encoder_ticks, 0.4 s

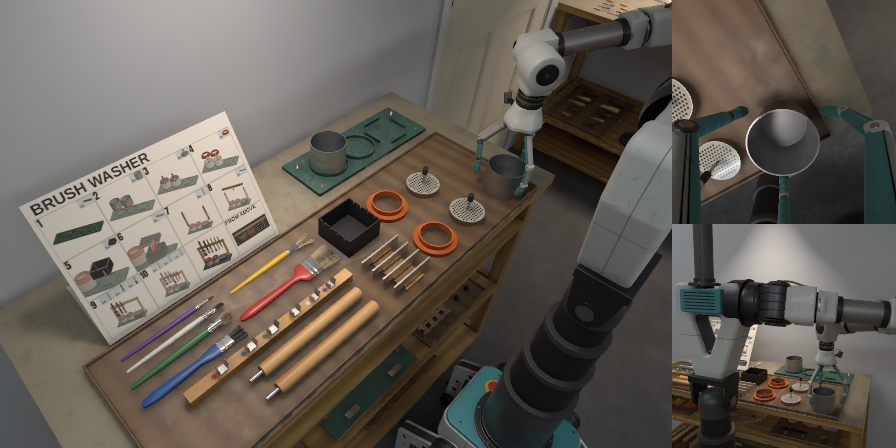R joints 77 77 -93 126 -102 79 22, 338 -283 52, 0 0 -100, -88 -47 0, 122, tips 0 -67 199, 59 34 200, -58 34 200. Torso joints 382. Base. Camera -28 704 851, 48 -50 -72, -71 -71 2
2929,2919,992,3481,882,2947,2303,122,0,-67,199,59,34,200,-58,34,200,382,0,0,2048

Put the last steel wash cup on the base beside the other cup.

2930,2917,993,3480,882,2948,2305,105,0,-55,200,50,29,200,-49,29,200,382,0,0,2048
